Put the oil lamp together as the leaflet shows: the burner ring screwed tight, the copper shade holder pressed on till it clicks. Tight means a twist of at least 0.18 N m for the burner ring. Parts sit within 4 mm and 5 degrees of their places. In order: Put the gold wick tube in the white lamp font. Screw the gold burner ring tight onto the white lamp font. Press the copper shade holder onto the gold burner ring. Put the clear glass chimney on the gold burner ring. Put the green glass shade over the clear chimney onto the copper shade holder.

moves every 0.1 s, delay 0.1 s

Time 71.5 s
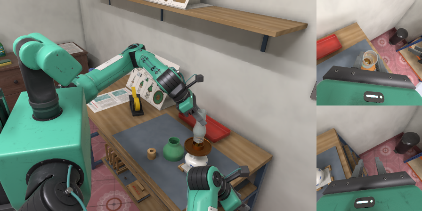C532 R572665373568571520528500404037e513669282 L550636443566575494490500400034e477602532

L499508500
L499510500
L499511500
L499510500
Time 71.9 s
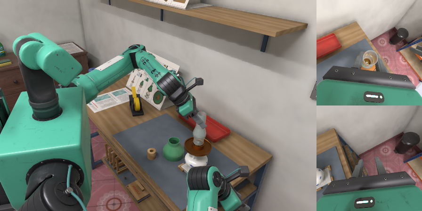C532 R572665373568571520528500404037e513669282 L550639443566575494490500400034e477603532

L499509500
L498507500
L498505500
hold
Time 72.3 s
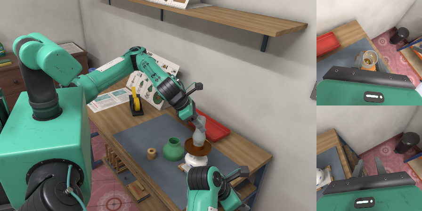C532 R572665373568571520528500404037e513669282 L550644443566575494490500400034e478606532

hold
L499500500500500500540
L499499500500500500540
L499499500500500500540
L499499500500500500540
L499499500500500500540
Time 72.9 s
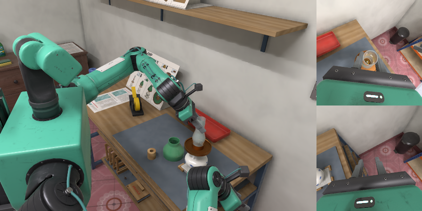C532 R572665373568571520528500404037e513669282 L550644443566575494490500400041e478606532

L499499500500500500526
hold
hold
L498499500
L495497500
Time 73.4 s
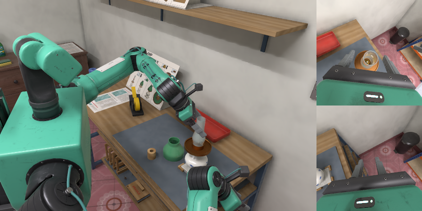C532 R572665373568571520528500404037e513669282 L550644443566575494490500400088e478606532

L491494501
L483490502
L476488503500501500500
L472492507500502500500
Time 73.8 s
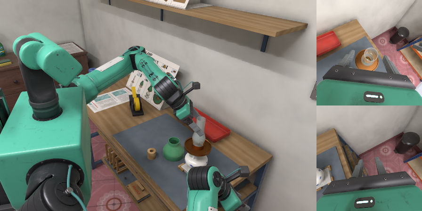C532 R572665373568571520528500404037e513669282 L546642443566575494490500400088e476605534

L471500512500504500500
L472512518499506500500
L474522523499507500500
L476529527500508500500
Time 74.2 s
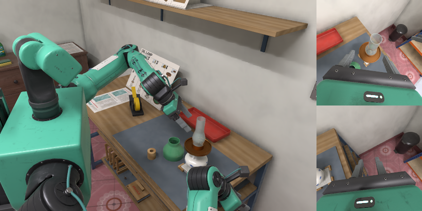C532 R572665372568571520528500404037e513669282 L535642448566574490485500401088e466606541

L477532528500509500500e449519524
L476534528500510501500e445520522
L477533527500510501500e445519518
L480532524500509500500
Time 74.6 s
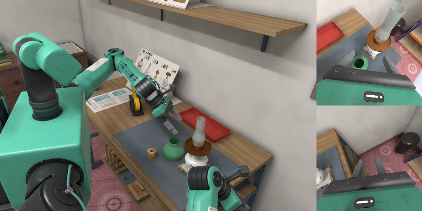C532 R572665373568571520528500404037e513668282 L525656461564574481472500404088e444615552

L485531521500507500500
L492527514500505500500
L497523508500504500500
L501515502
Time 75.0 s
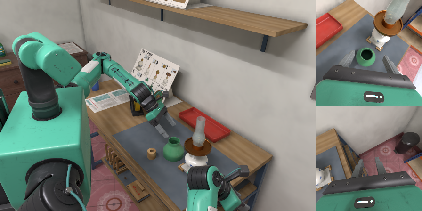C532 R572665373568571520528500404037e513669282 L519669470562575474461500408088e427621556

L503508499
L502503498
hold
hold
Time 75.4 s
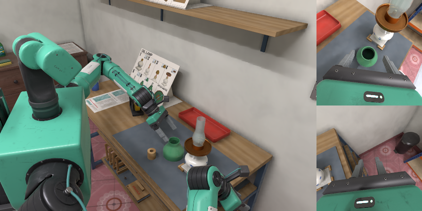C532 R572665373568571520528500404037e513669282 L520674470561574473460500409088e427623556

L499499500
hold
hold
L500499499
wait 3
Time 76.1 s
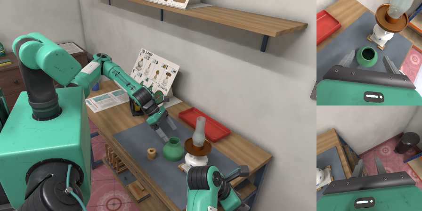C532 R572665373568571520528500404037e513669282 L521674470561575473460500408088e428623556

L501503498
L503507497
L507512497
L509516496
L508516495
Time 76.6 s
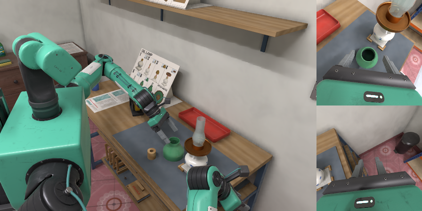C532 R572665373568571520528500404037e513669282 L522677469561575473460500408088e430624556

L506513496
L504508498
L502505499
L500502499
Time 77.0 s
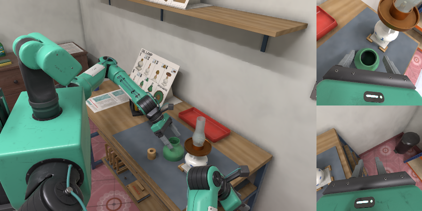C532 R572665373568571520528500404037e513669282 L526683468561575473460500408088e434627555

hold
hold
hold
L499499500500500500460
hold
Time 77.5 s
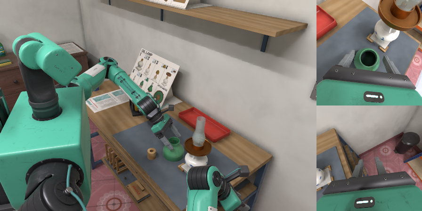C532 R572665373568571520528500404037e513669282 L526684468561575473460500408088e435627554

hold
hold
hold
hold
L500497499500500500493
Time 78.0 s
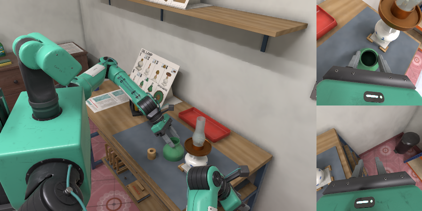C532 R572665373568571520528500404037e513669282 L526684468561575473460500408054e435627555

L500494499500500500504
L499486499500499500500
L499478499
L500468499500498500500
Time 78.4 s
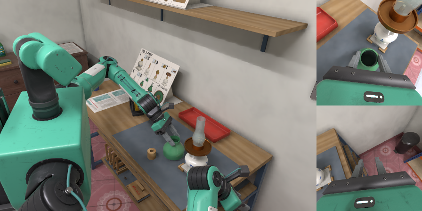C532 R572665373568571520528500404037e513669282 L526680468561575474461500408054e435626555

L500462499500497500500e503484500
Re500501501 L501457499500497500500e504481499
L501457498500497500500
L501463498500497500500
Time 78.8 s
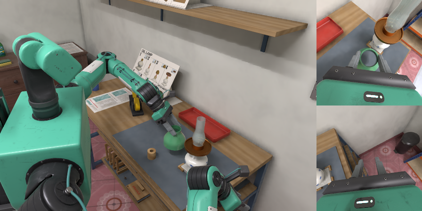C532 R572665373568571520528500404037e513669282 L526664468562575476464499407054e435620555

L500473498
L500484499500499499500
L500493500
hold
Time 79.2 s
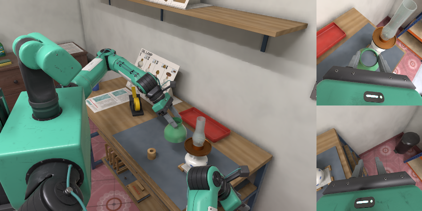C532 R572665373568571520528500404037e513669283 L527654467563575478467500406054e436616554

hold
hold
L499493499
L499485499500499500500
L500474498500497500500
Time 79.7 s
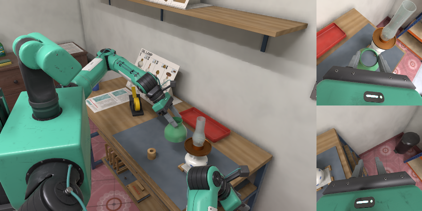C532 R572665373568571520528500404037e513669283 L527654467563575478467500406054e436615554

L501464498501496500500
L502454497501496500500
L502448497500495500500e511474494
L502446497500495500500
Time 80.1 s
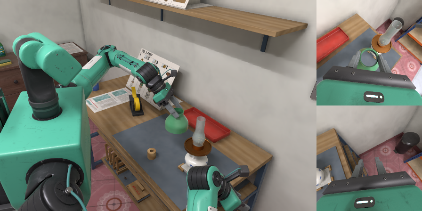C532 R572665373568571519528500404037e513669283 L527639467563575481471500404054e440610553

L503446496500495499500
L507452492500494499500
L512460487500494500500
L519472478500495500500
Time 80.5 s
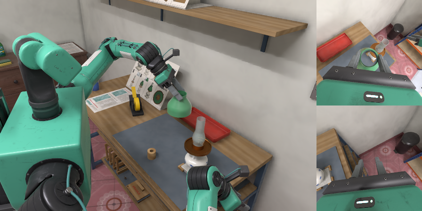C532 R572665373568571519528500404037e513669283 L529618465565575486479500402054e445599549

L524483471500495499500e539478476
L528494467500495499500e541479472
L528499466500496500500
L524503470500497500500
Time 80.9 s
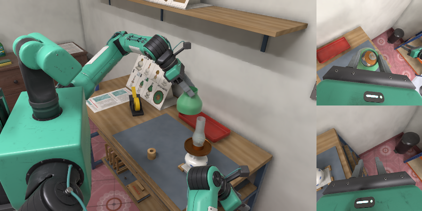C532 R572665373568571519528500404037e513669283 L539610454566575491487500401054e461589539

L518504477500498499500
L511502486
L505500493
L501499498
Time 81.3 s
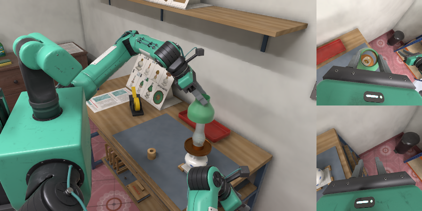C532 R572665373568571520528500404037e513669283 L548611443566575493490500400054e472586530

hold
L499499500
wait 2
L498502501
L498506501
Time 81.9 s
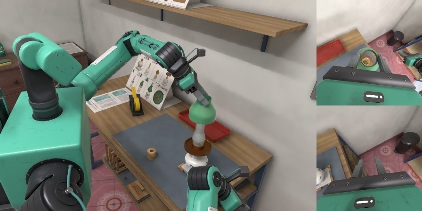C532 R572665373568571520528500404037e513669283 L549611442566575493490500401054e473586530

L498514502
L498522502
L498529501
L499532500
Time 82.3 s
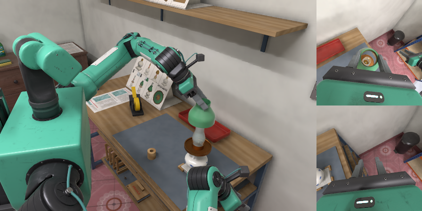C532 R572665373568571520528500404037e513669283 L548618443566575493490500401054e473589531

L498534500e504514501
L498534500e503513502
L498533500
L498531500
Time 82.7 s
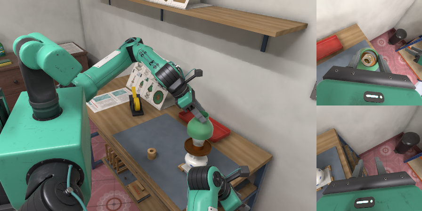C532 R572665373568571520528500404037e513669283 L548632443566574493490500401054e475595532

L499525500
L499519500
L498512500
L498506500
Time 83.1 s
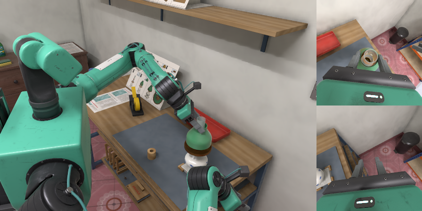C532 R572665373568571520528500404037e513669282 L548644443566574493490500401054e476601533

hold
hold
hold
L499501500
L499503499
